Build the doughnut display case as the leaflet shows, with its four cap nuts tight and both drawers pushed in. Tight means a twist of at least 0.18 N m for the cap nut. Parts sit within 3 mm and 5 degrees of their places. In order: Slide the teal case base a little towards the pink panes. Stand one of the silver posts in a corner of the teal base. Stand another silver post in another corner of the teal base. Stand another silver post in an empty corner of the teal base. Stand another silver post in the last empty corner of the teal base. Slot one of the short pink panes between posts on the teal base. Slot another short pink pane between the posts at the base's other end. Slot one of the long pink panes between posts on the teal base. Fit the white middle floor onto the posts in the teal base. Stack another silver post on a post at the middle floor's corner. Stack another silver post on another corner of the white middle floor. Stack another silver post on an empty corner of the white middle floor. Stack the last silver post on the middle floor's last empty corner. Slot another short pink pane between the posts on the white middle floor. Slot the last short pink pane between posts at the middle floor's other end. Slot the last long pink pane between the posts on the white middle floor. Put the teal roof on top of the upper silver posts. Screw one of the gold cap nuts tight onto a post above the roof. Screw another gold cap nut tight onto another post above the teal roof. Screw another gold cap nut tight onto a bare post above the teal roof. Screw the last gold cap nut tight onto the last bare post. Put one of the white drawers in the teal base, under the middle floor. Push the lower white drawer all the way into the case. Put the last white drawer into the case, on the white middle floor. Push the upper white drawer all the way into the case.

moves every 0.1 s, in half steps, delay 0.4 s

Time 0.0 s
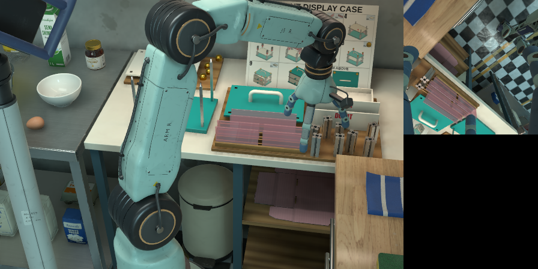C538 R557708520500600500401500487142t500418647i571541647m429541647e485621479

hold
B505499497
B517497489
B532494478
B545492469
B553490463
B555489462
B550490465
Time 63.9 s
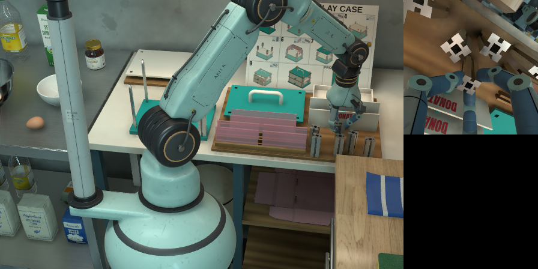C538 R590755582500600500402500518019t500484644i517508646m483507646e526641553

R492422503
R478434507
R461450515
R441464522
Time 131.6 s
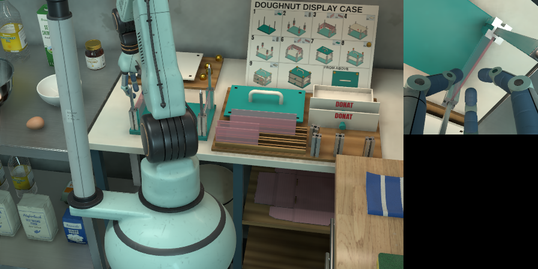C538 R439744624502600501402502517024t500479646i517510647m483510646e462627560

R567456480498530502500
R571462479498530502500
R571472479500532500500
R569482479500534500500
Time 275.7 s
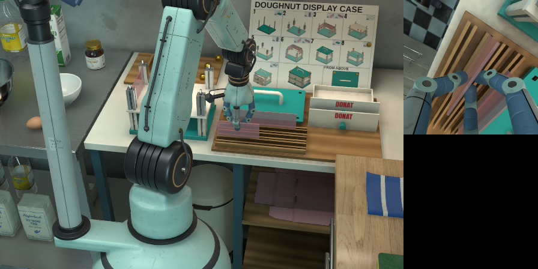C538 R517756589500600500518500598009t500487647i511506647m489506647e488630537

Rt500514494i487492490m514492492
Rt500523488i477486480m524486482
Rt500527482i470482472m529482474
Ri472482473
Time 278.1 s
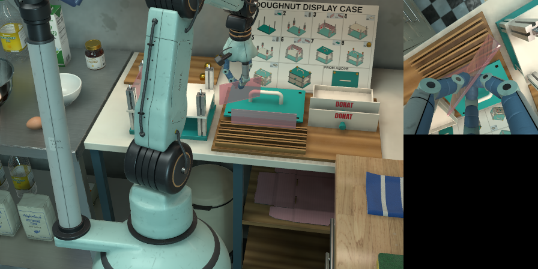C538 R518721593500600500461500592000t500491646i505505646m495505645e481622524

R477492524500466500500
R474498526500468500500
R470502528500468500500
R470502528500468500500
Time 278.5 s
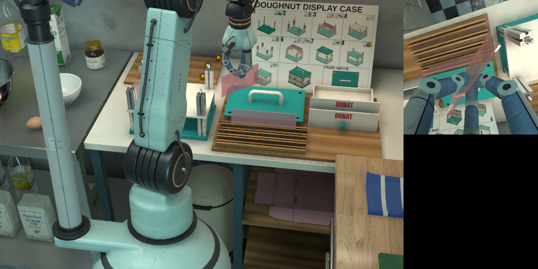C538 R517714596500600500440500580000t500491646i505505646m495505645e480621524

R472502526500468500500
R470502526500466500500
R470500526502466500500
R472500528502468500500
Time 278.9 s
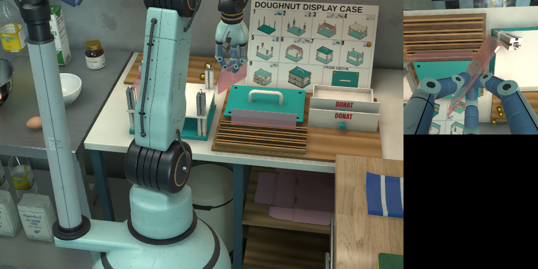C538 R511714602500600500422500563000t500491646i505505646m495505645e479623527

R472502526500470502500
R474502524500472502500
R475502522500474500500
R483500517500480500500
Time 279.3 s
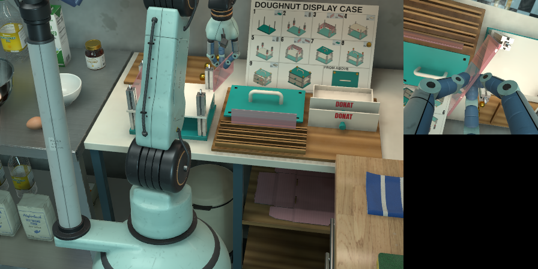C538 R505714608501600500409500541000t500491646i505505646m495505645e478624530

R489500513500486500500
R494500504
hold
hold
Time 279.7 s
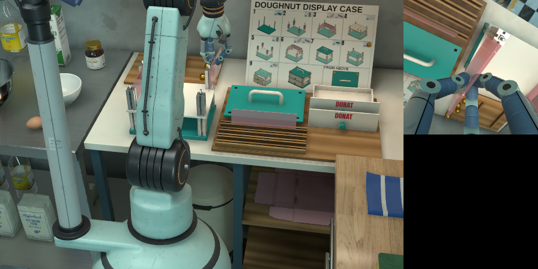C538 R499715613500600500402500522000t500491646i505505646m495505645e477625533

R500500500
hold
R494504500
R486506501502500498500
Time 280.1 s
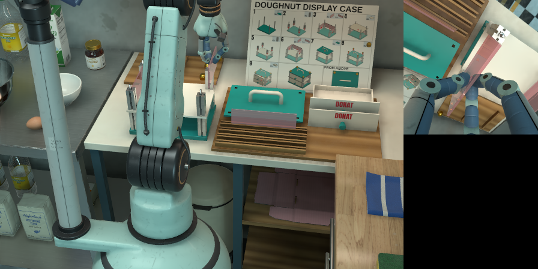C538 R498715614500600500402500518000t500491646i505505646m495505645e477625534

R478510503502498496500
R474514504
R478512503500498498500
R486506501
R492502501
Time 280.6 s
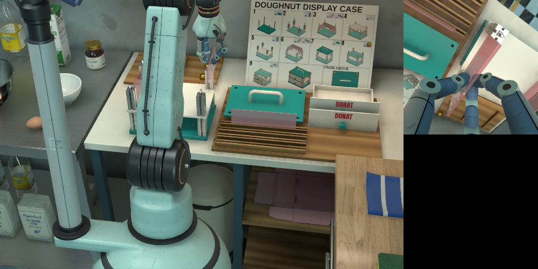C538 R496716614501600500402501518000t500491646i505505646m495505645e476625533

R498500500
hold
hold
hold
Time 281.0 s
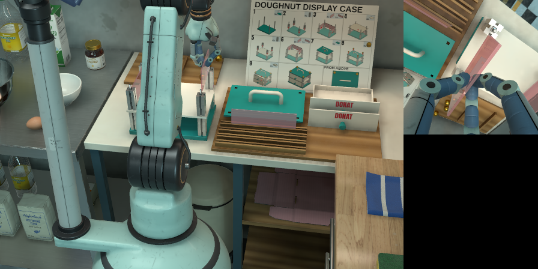C538 R492718614503600500401503516000t500491646i505505646m495505645e475625534

R502500498500502498500
hold
hold
R500502500
R500504500
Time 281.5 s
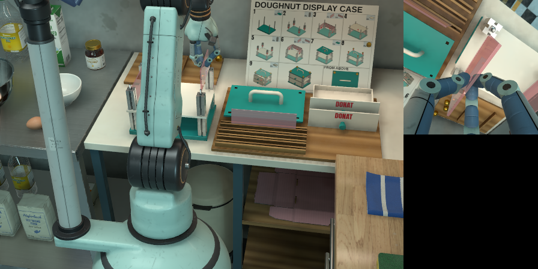C538 R492718614503600500402503517000t500491646i505505646m495505645e475625534

R500506498
R500506498
R500504500
R500504500
R500506500
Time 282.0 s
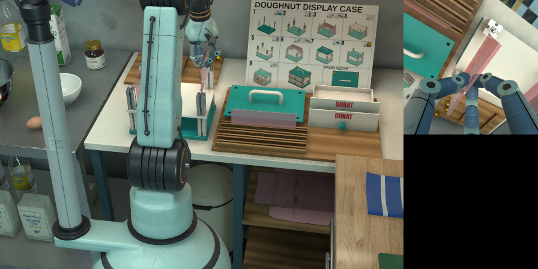C538 R492719614503600500402503517000t500491646i505505646m495505645e475625534

R500506500
R500506500
R500506500
R500506500
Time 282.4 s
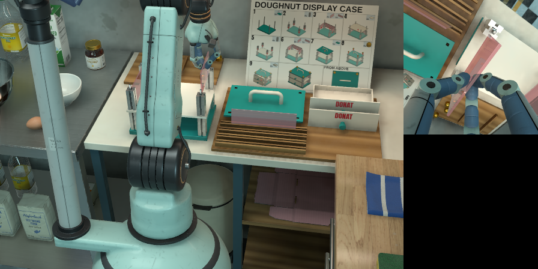C538 R492720614503600500402503517000t500491646i505505646m495505645e475626534

R500506500
hold
R500502500
hold
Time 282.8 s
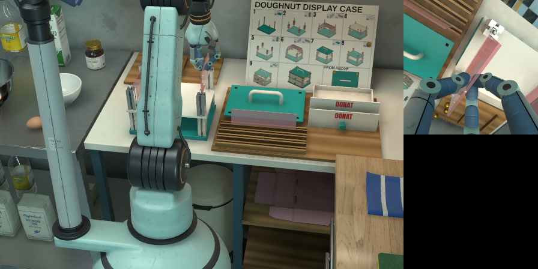C538 R492721614503600500402503517000t500491646i505505646m495505645e475626535

hold
hold
R500506498
R500512498
R500520500
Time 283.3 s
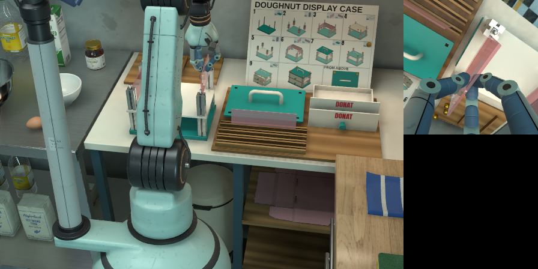C538 R492722614503600500402503517000t500491646i505505646m495505645e475626535

R500524502
R500526500
R500528500
R500528500
R500526500
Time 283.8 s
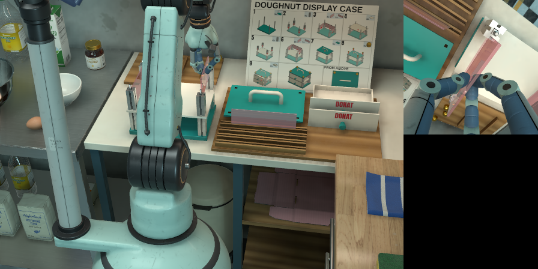C538 R492725614503600500402503517000t500491646i505505646m495505645e476627536

R500524500
R500520500
R500516500
R500510500
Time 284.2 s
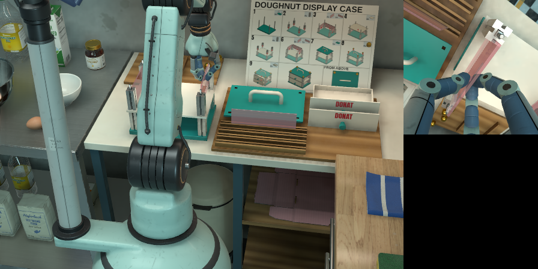C538 R492731614503600500402503517000t500491646i505505646m495505645e476628538

hold
R500502500
hold
hold
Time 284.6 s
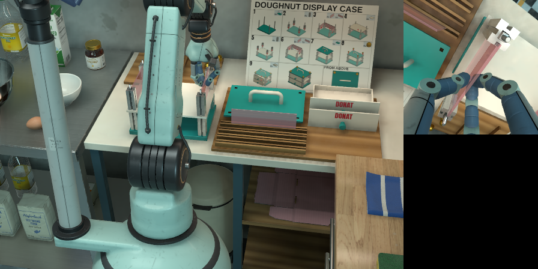C538 R492735614503600500402503517000t500491646i505505646m495505645e476629540

hold
R500502500
R500504500
R500504500
R500504500
R500504500
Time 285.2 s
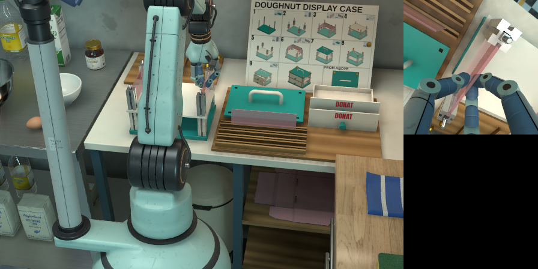C538 R492736614503600500402503517000t500491646i505505646m495505645e476629540

R500506500
R502506500
R500500500
hold
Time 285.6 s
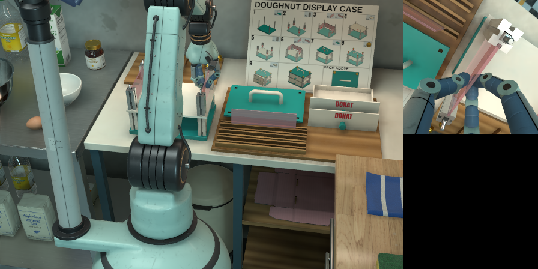C538 R492737614503600500402503517000t500491646i505505646m495505645e476629540

R500500500
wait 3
Rt500519489i478486482m522486483
Rt500507497i492495495m508495495
Rt500499500i501500500m499500500
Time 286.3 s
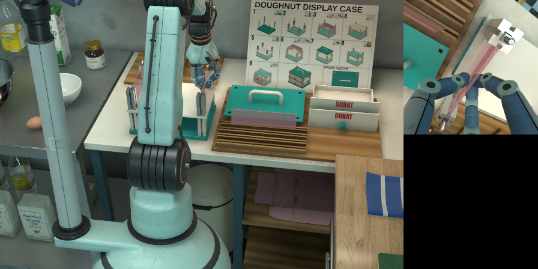C538 R492737614503600500402503517000t500490646i505505646m495505645e476629540

Rt500497500i502501500m497501500
Rt500496499i504502499m496502499
Rt500490499i510504500m491504500
Rt500490500i510504501m491504501
Rt500495501i508503501
Rm496501501
hold
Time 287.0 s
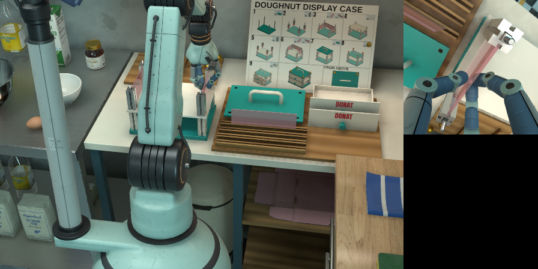C538 R492737614503600500402503517011t500485646i510508645m490508645e476629540

hold
R500482500
R502460500
R504446500502504500500
R510446497500510500500
